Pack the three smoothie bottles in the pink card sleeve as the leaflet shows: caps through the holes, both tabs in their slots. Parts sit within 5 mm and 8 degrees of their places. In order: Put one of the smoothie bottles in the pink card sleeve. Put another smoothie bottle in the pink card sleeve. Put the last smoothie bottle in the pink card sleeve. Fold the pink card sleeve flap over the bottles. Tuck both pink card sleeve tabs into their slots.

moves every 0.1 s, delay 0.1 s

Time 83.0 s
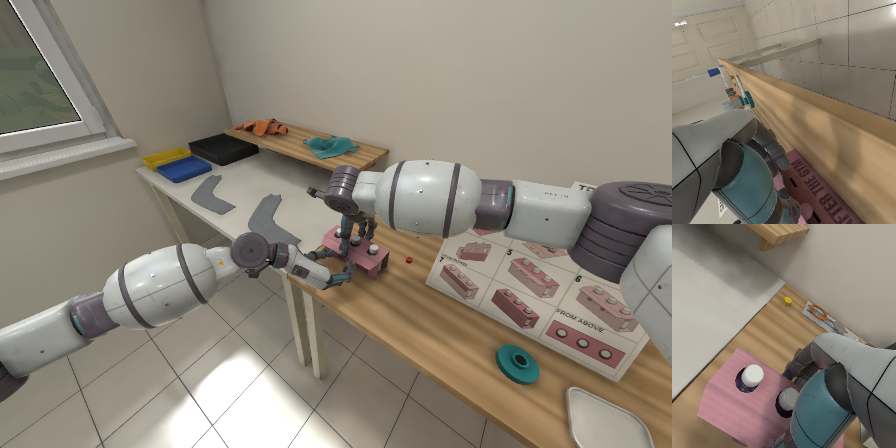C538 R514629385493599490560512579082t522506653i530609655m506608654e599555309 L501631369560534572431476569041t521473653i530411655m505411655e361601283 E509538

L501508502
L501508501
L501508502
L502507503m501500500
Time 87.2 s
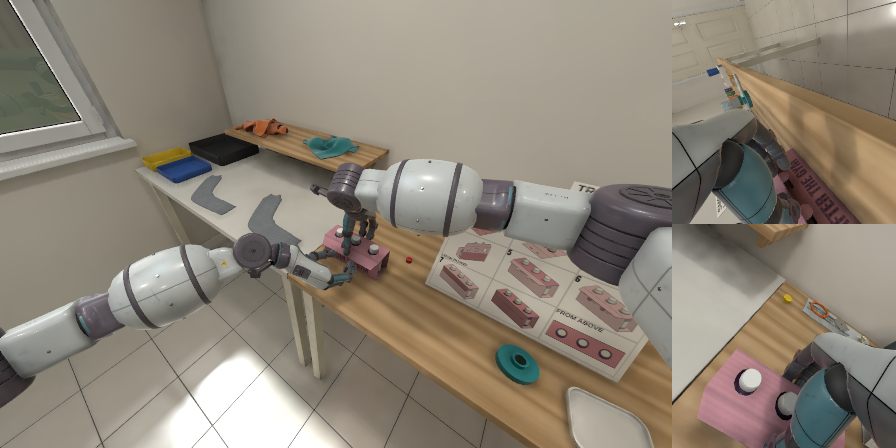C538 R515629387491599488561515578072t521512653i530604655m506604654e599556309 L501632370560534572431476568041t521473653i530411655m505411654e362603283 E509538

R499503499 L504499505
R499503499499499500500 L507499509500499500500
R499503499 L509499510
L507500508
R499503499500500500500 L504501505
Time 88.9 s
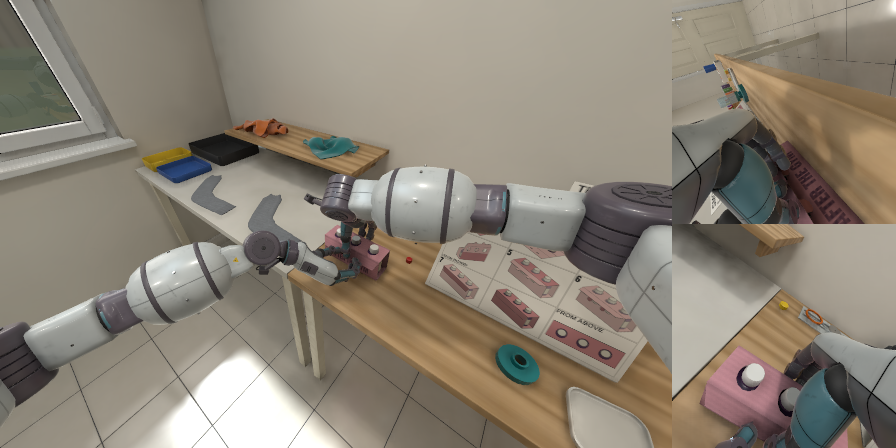C538 R514631386498600497561503579070t521514653i530605655m506605655e597555310 L505634374559534573430476568042t520473654i530411655m505410654e367605286 E509538

Rt501508500i500493500m500494500
Rt501504500i500495500m500496500
Rt500502500i500496500 Lt501501500
Rt500501500i500497500m500497500
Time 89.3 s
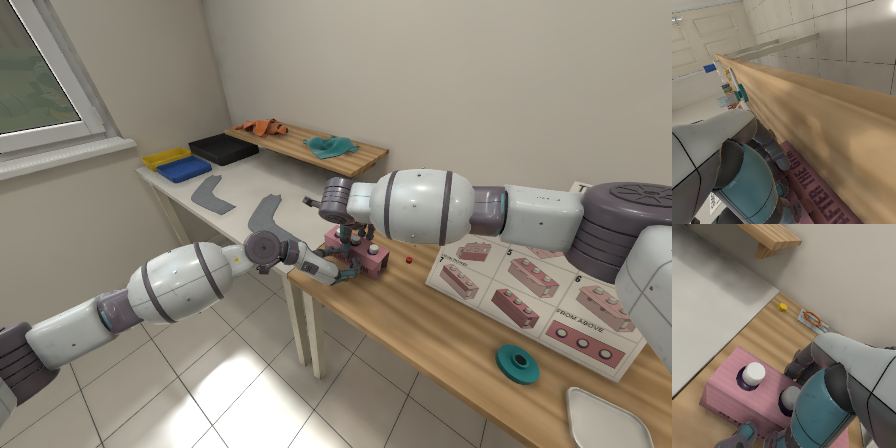C538 R514631386499600498561502579067t521516653i530603655m506603654e597555309 L505634375559534573430476568042t523473653i530411655m505410654e367605286 E509538

Rt500499500i500498500m500498500 L499501499t500501500
L497502496
L496504495
Ri500499500m500499500 L496506495t499500500
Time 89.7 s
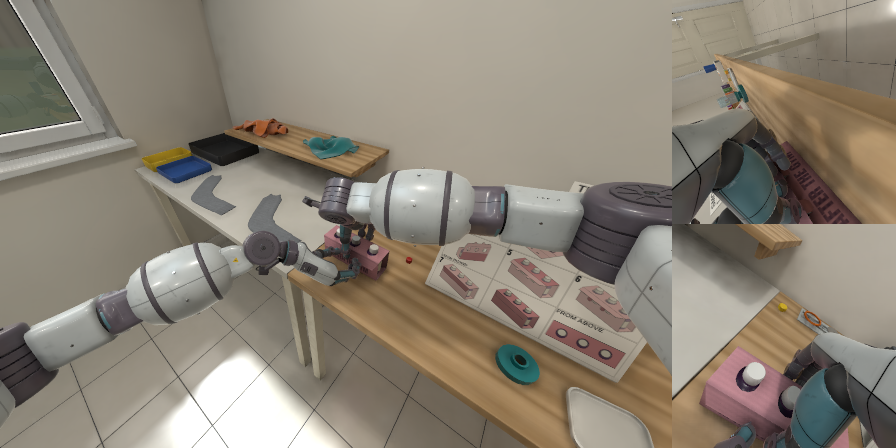C538 R514631385499600498561502579070t521513653i530603655m506603655e597555309 L504635374559534573430476568042t523474653i530411655m505410654e366605285 E509538

Rt501501500 L498508496
Rt501502500 L499510498
Rt501503500i500498500 L500511499e500501500
Rt501505500m500498500 L500509500e501500501
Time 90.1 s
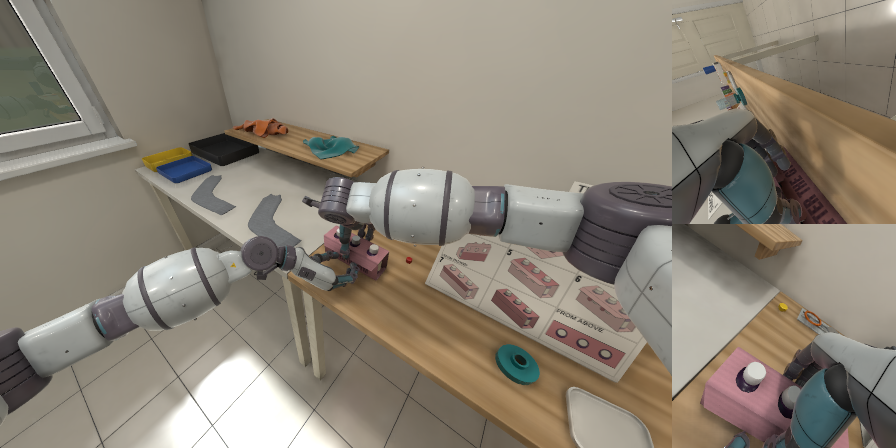C538 R514631385499600498561502579071t521512653i530604655m506603655e597555310 L503638372559534573431476568042t522474653i530411655m505410654e365606284 E509538

R500501500i500497500 L501507502
L502504503
L502504503
Ri500498500
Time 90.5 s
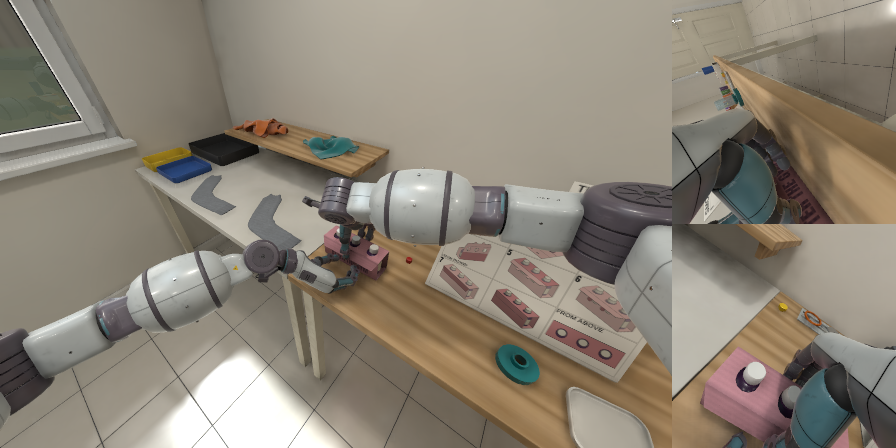C538 R514631385499600498561502579070t521513653i530603655m506603655e597555310 L504641373560534573431476568042t522474653i530411655m505410654e366607284 E509538

Rt501504500
Rt500503500
L500500500
Rt501505500
R500501501t501509500i500496500m500497500 L501500502
Rt501510500i500495500 L502500503
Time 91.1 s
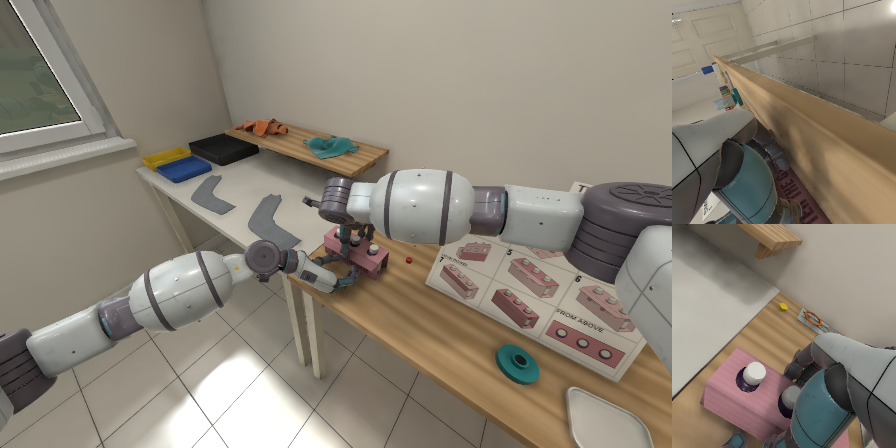C538 R514631385499600498561502579070t521513653i530603655m506603655e597555310 L504641373560534573431476568042t522474653i530411655m505410654e367607285 E509538

R501500501499500500500 L503500503
R501500501t501506500 L503500503
R501500501499500501500t500504500i499497500 L502499503
R500500501499500501500t500503500 L502499503
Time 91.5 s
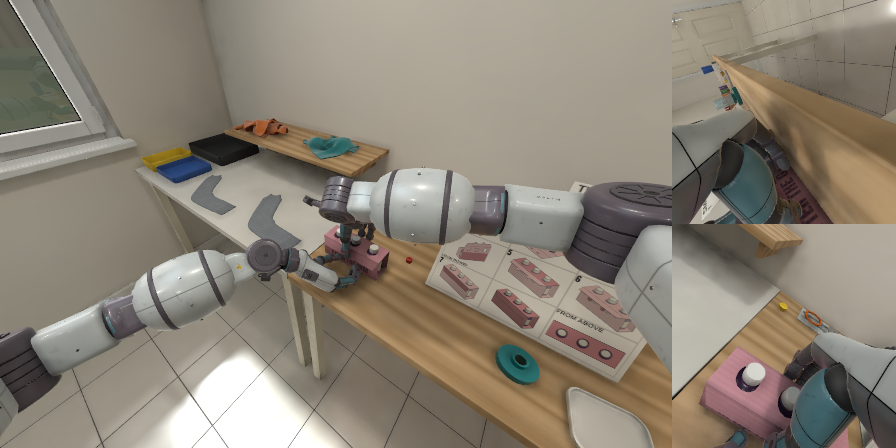C538 R514631386499600497561503579067t521515653i530603655m506603655e598555309 L505641375560534573431476568042t522474653i530411655m505410654e368607285 E509538

R500500501498500502500t500502500i500498500m501498500 L502499502
R500499501498500502500t500501500i500499500 L502499502t499500500
R500499501498500502500m500499500 L501498502
R500500500498500502500t501501500 L501498502t498500500
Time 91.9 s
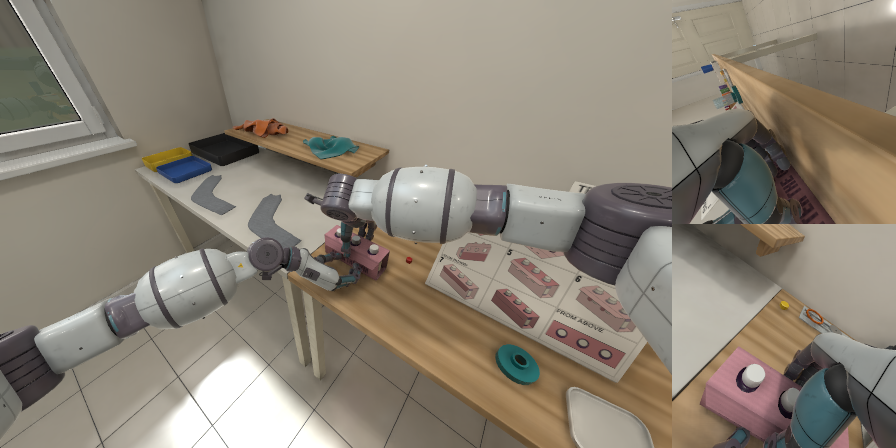C538 R514631386496600495561506579069t521514653i530603655m506603655e598556309 L506641375559534573430476568042t522473653i530411655m505410654e368607286 E509538

R500500500498500501500t501505500i500497500 L501497501
R500500500498500501500t501509499i500495499m500497499 L500496500
R500500500498500501500t501511499i500493500m500496499 L500496500
R500500500498500502500t501511499m501495499 L500497501t498500500
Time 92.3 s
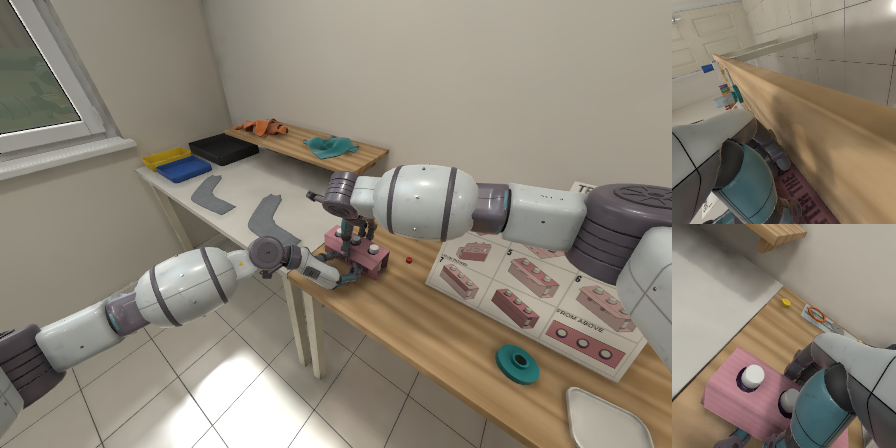C538 R514631386495600492561509579069t521514653i530603654m506604655e598556309 L506639375559534573430476568042t522473653i530411655m505410654e368607286 E509538

R500499500t501508500i500494500 L501496501m500501500
R500500500499500501500t500506500i500495500m500496500 L500496500
Rt500504500i500496500m500497500
Rt500503500i500497500 Lt496501499
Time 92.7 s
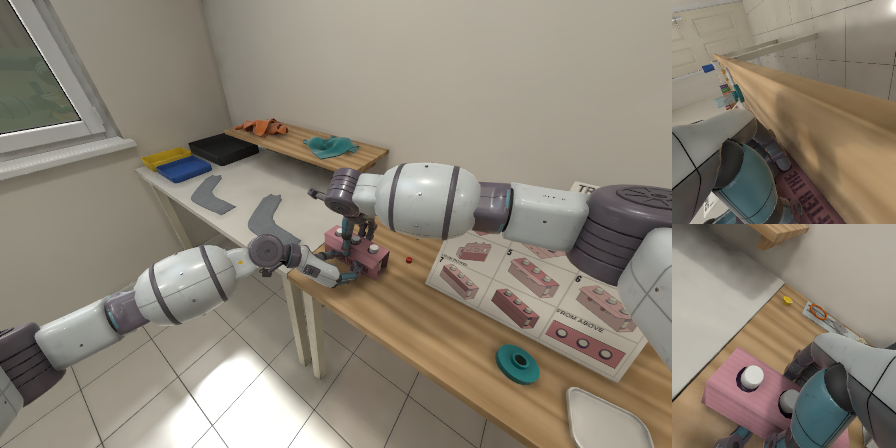C538 R514631386493599490561512578068t521514653i530603655m506603655e599556309 L506638376559534573431476568041t523472653i530411655m505411654e368606287 E509538

Lm501501500
R500501499i500497500
R500501499502500499500 L500501500t495502500
R499502498503500498500t501505500e499495501 L500502500
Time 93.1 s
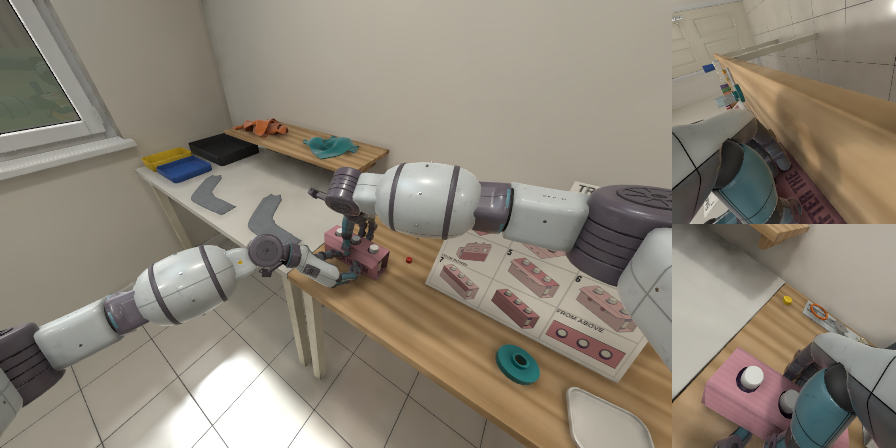C538 R514630386493599490561512578069t521514653i530603655m506603655e599556309 L506638376560534573430477568040t523472653i530411655m506411654e368606286 E509538

R499502498503500497500i500496500m500497499e497496502 L500504499m499500500
R499502499503500497500 L499504499t495502500
R499502499503500497500t500505500 L499505499
R499501499503500497500 L499504499
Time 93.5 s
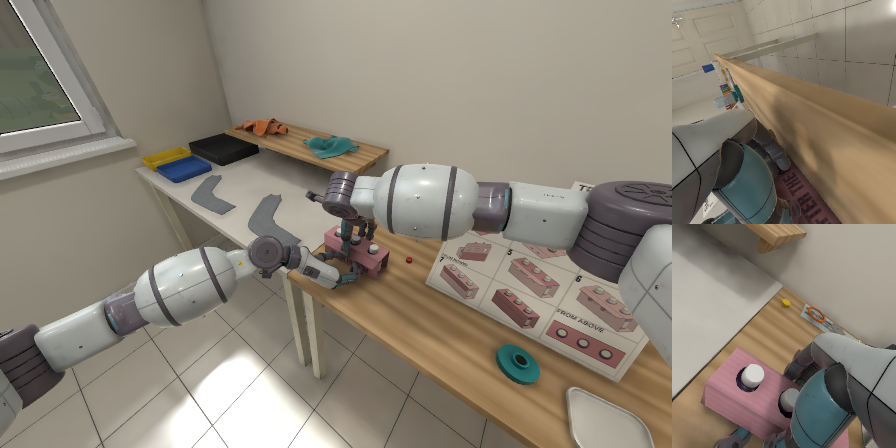C538 R514631386496600494561507579069t521514653i530603655m506603655e598555309 L506640375560534573430476568041t520473653i530411655m506412654e368607286 E509538

R499502499503500498500 L498503497t498502501
R499501499503500498500 L497502496t499501501
R500501499 L496501495
R500501500502500498500t500504500i500497500 L496501494t501499500
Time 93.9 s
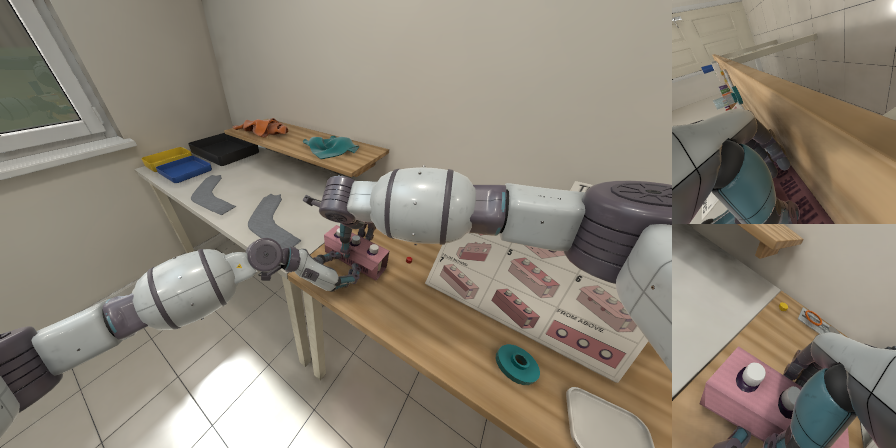C538 R514631385499600498561502579068t521514653i530603655m506603654e597555310 L505641374560534573430476568043t518475654i530411655m505412654e367607285 E509538

Ri500498500m500498500 L495500494t503499499
Rt500503500 L495500494
L496500496t502499500
hold
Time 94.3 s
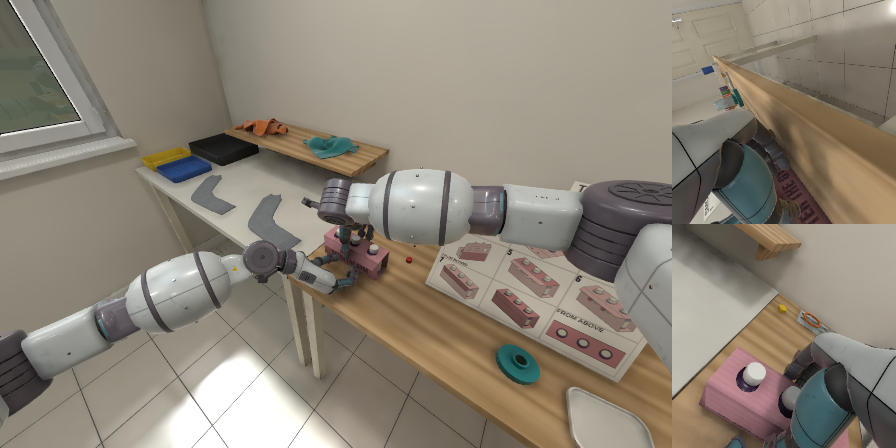C538 R514631386500600499561501579068t521514653i530603655m506603655e597555310 L503641372559534573430476568042t521474653i530411655m505412654e365606283 E509538

Rt500502500
hold
Ri500499500m500499500
R500501500t500508500i500496500m500497500
R500502500501500499500t501515499i500491499m500495499
R500503500502500499500t501523498i500486499m500492499
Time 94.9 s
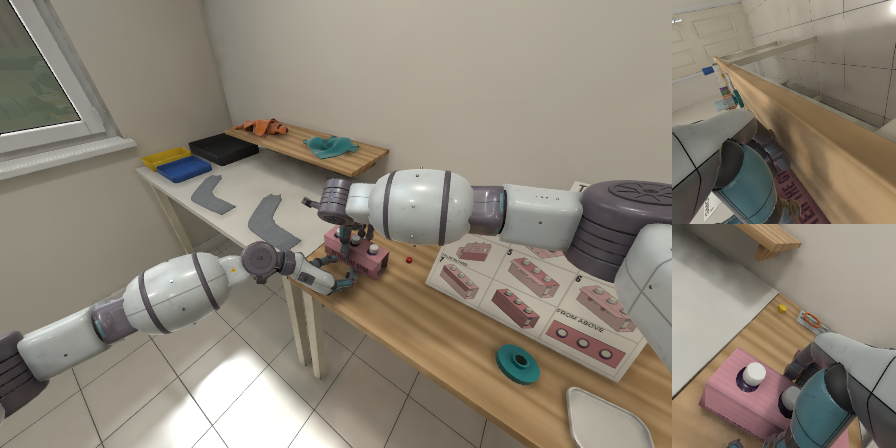C538 R514631386500600499561500579067t521515653i530602655m506602655e597555310 L503641372560534573431476568041t521473653i530411655m505412654e365606283 E509538

R500503500t501520498
R501503500t501516498m500492499
Rt501511499i500491499m500494499
Rt501507499i500493499m500495499
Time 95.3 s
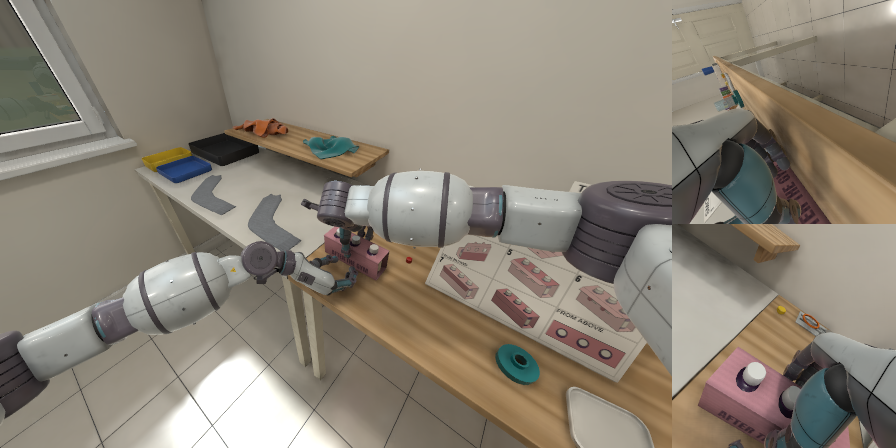C538 R514632386501600501561499579061t521519653i530600655m506600654e597555310 L503641372560534573431476568041t521473653i530411655m505412654e365606283 E509538

R500504501t500505500i500495500m500496500
Rt500504500i500497500m500497500
Rt500503500i500498500m500498500
Rt500502500i500499500m500499500
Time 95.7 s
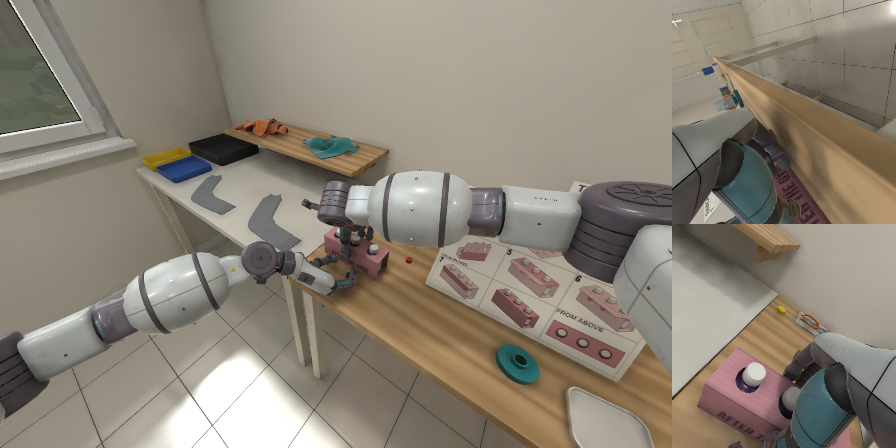C538 R514632386501600501561499579063t521517653i530600655m506600654e597555310 L503641372560534573431476568041t521473653i530411655m505412654e365606283 E509538

hold
Rt500501500
hold
Rt500503500
Rt500503500 L499499499
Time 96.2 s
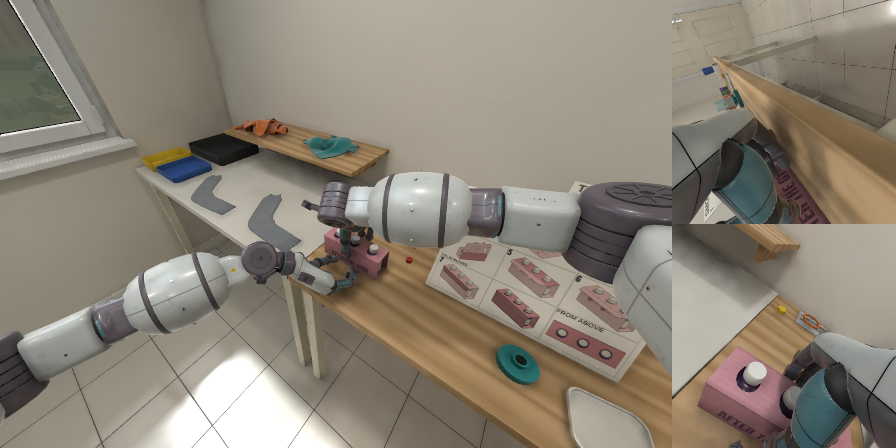C538 R514632386501600501561498579064t521516653i530600655m506600654e597555310 L503641372560534573431476568041t521473653i530411655m505412654e365606283 E509538

R500501500t500501500i500499500m500499500 L494495495499500501500
R500500500t500499500i500501500m500501500 L488490489
R500499500499500500500 L483487486499500501500
R501499500499500501500t500499500i500502500m500502500 L483487486499500501500
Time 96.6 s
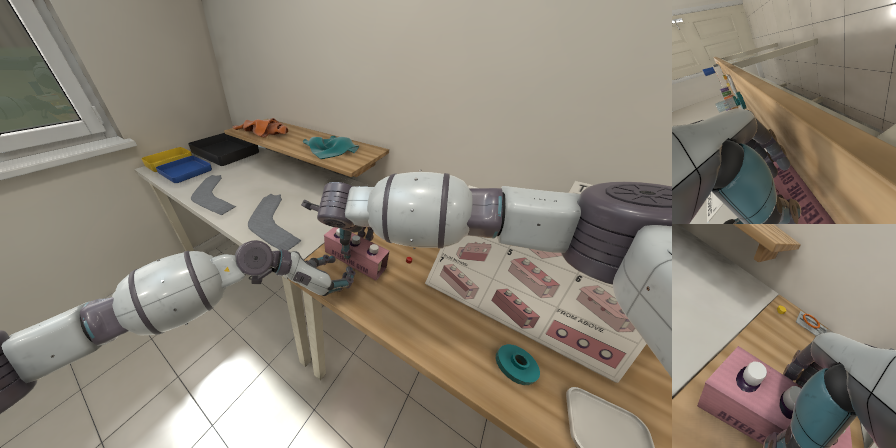C538 R514632386501600501561499579065t521515653i530601655m506601654e597555310 L499638368559535573431476568041t521473653i530411655m505412654e360602281 E509538

R501499501t500498500 L483486486499500501500
Rt500496500i500503500m500503500 L485486486498501501500
Ri500503500m500503500 L484487486
L484487487499500501500
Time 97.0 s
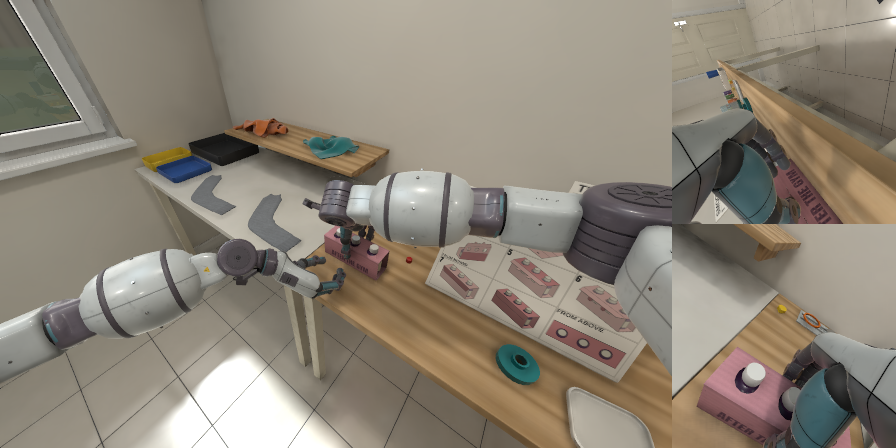C538 R515632386500600500561500579071t521512653i530604655m506604654e597555309 L492632362559538572431476569041t521473653i530411655m505412654e353596276 E509538

L484487486499500501500
L484487486498500501500
Rt501500500 L484488486
L486488487499500501500
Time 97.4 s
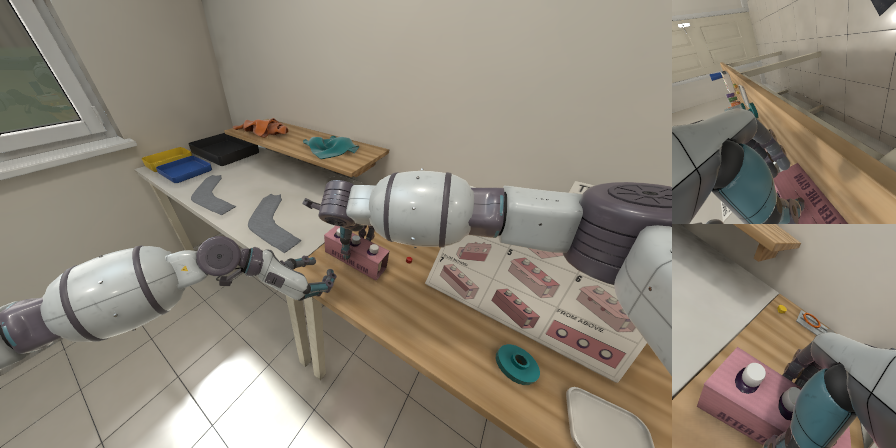C538 R515632386500600500561500579073t521511653i530605655m506605654e597555309 L485627356558540571431477569041t521473653i530411655m505412654e347589272 E509538

L491492492
hold
hold
hold
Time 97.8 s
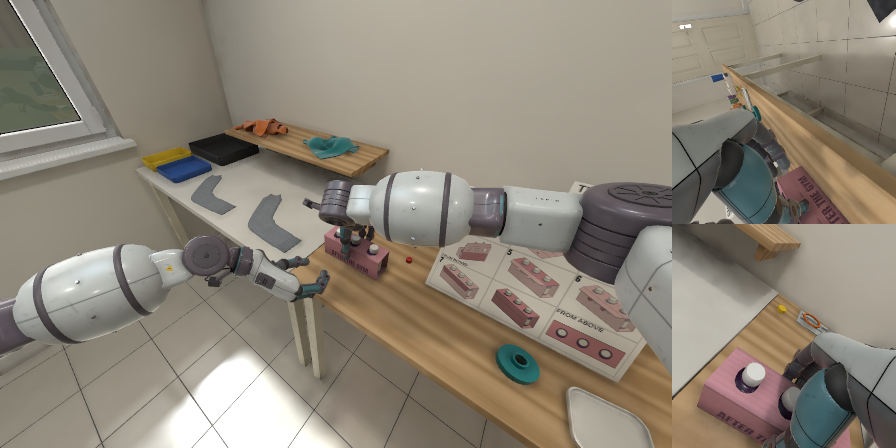C538 R515632386500600500561500579073t521511653i530605655m506605654e597555310 L483625354558540571432476569041t521473653i530411655m505412654e345587270 E509538

L500500500
R499499499t500497500i500503500m500503500
R499497499500500499500t500493500i500507500m500507500
R499493499
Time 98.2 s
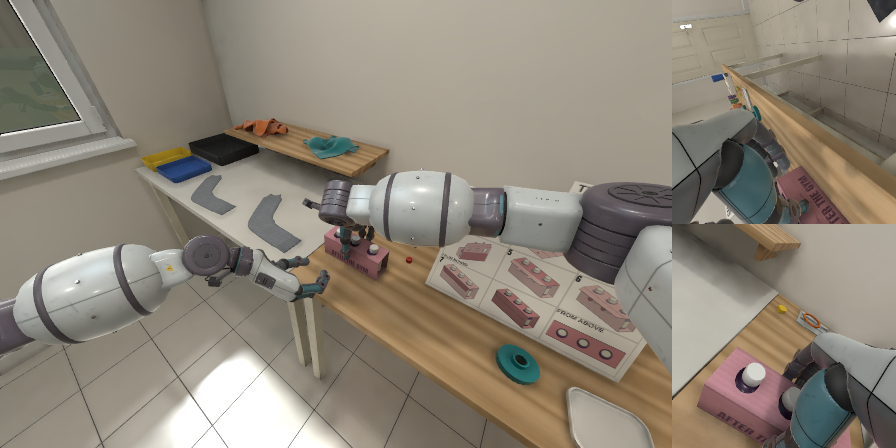C538 R514632386500600500561500579078t521509653i530608655m506607654e597555310 L483625354558540571432476569041t521473653i530411655m505412654e345587270 E509538

R500489500
R501482501e502488500
R501474501e502485500
R501468501e502482500
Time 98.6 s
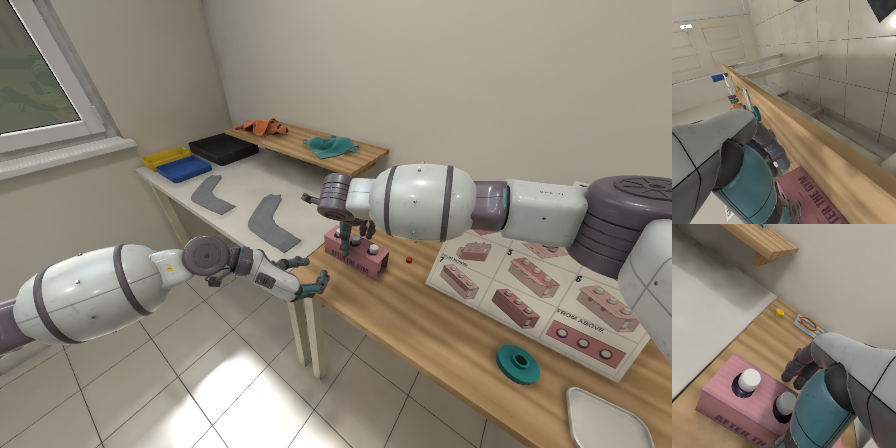C538 R515625386501600500561499579086t521505653i530611655m506611654e598551310 L483625354558540571432476569041t521473653i530411655m505412654e345587270 E509538

R502468499499500501500e504483499
R505468497e508482497
R511467493e514483494
R516467490e518482491
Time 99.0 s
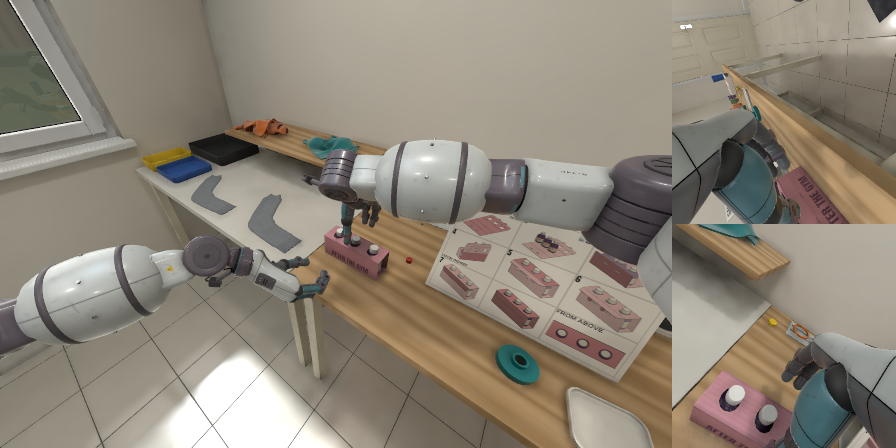C538 R517612385500600500561500579086t521505653i530611655m506611654e601544308 L483625354558540571432477569041t521473653i530411655m505412654e345587270 E509538

R521467487e521483489
R519474490e518486490
R510488494
hold
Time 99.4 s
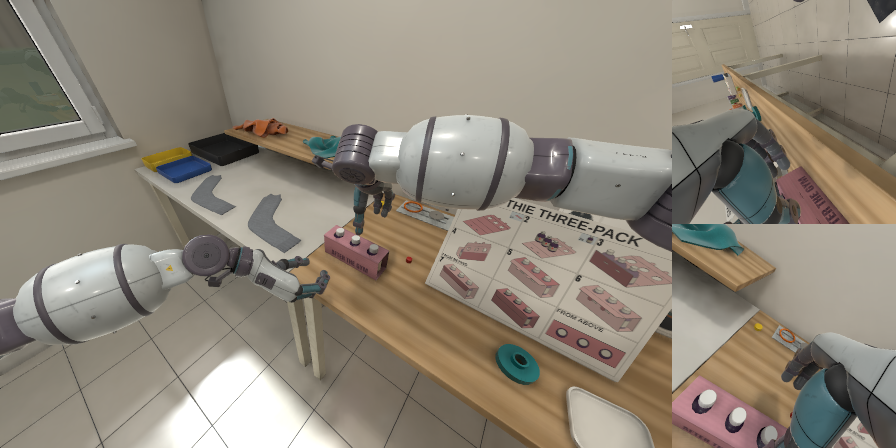C538 R523601381500600500561500579086t521505653i530611655m506611654e608539305 L483625354558540571432476569041t521473653i530411655m505412654e345587270 E509538

R499501501
hold
hold
hold
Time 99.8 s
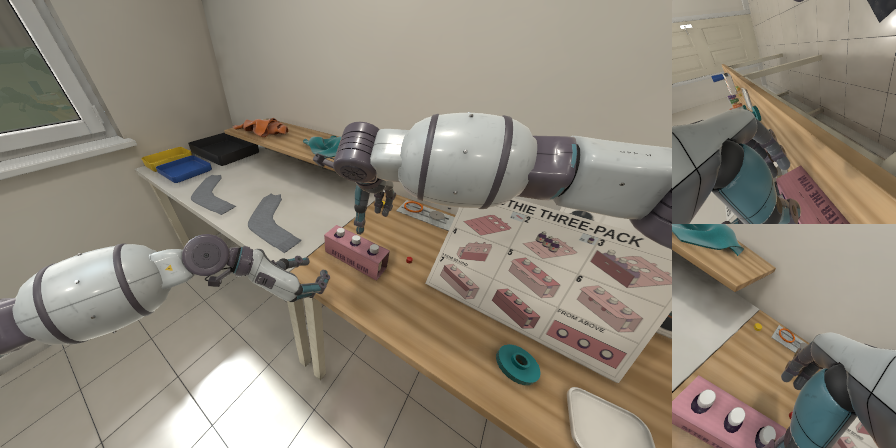C538 R523601381500600499561500579086t521505653i530611655m506611654e608539304 L483625354558540571432476569041t521473653i530411655m505412654e345587270 E509538

hold
hold
hold
hold
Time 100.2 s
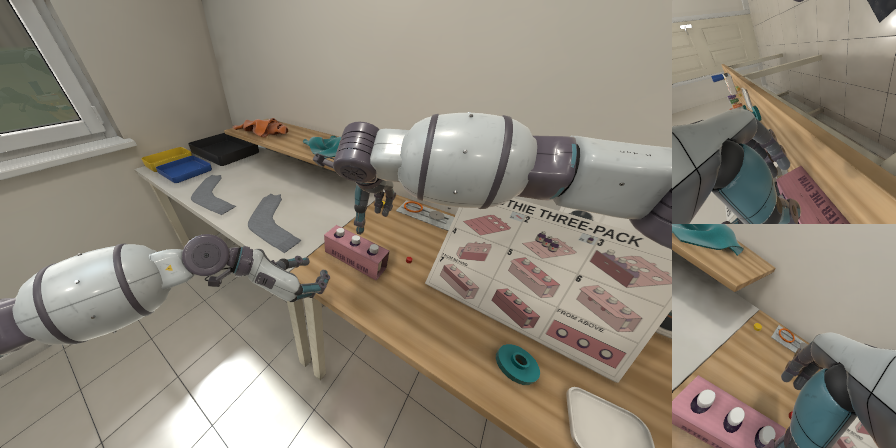C538 R523601381500600499561500579086t521505653i530611655m506611654e608539304 L483625354558540571432476569041t521473653i530411655m505412654e345587270 E509538

hold
hold
hold
hold
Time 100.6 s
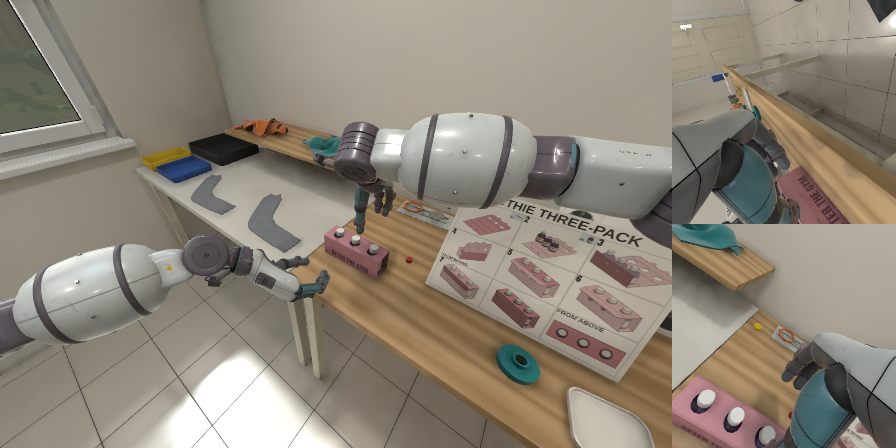C538 R523601381500600500561500579086t521505653i530611655m506611654e608539305 L483625354558540571432476569041t521473653i530411655m505412654e345587270 E509538

done
